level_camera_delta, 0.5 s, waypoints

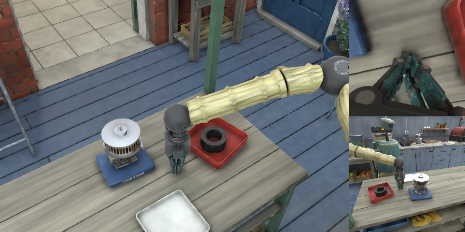R 11 1004 760, -1 100 0, 100 1 7, 6. Base. Camera 1808, 0 71 70, 100 0 0

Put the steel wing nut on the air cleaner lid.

R443315506500500500494 B500500500
